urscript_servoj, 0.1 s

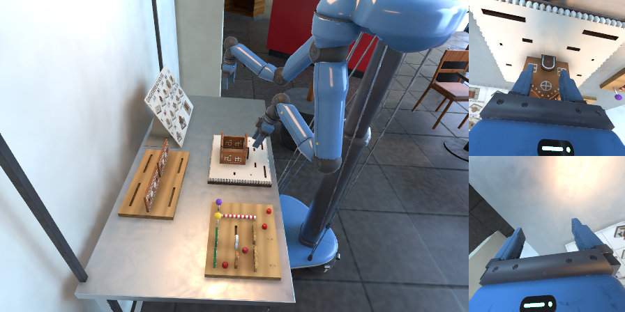R joints 4 28 87 0 -115 -4, 584 -255 185, 0 0 -100, 0 100 0, 94. L joints -42 -28 137 -19 -98 58, 283 128 128, 34 13 -93, -34 94 1, 52. Torso joints 786. Base. Camera 58 1104 872, 24 -72 -65, -93 -37 7
servoj([0.0779, 0.4845, 1.5271, -0.0001, -2.0091, -0.0780]) # right
rq_move(0) # right
servoj([-0.7384, -0.4956, 2.3839, -0.3301, -1.7096, 1.0119]) # left
rq_move(114) # left
set_torso([0.786])
set_base([0.000, 0.000, 0.0000])

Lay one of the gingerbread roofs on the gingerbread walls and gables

servoj([0.0788, 0.4856, 1.5242, 0.0003, -2.0077, -0.0787]) # right
servoj([-0.8047, -0.4165, 2.4571, -0.3899, -1.8452, 0.9262]) # left
rq_move(152) # left
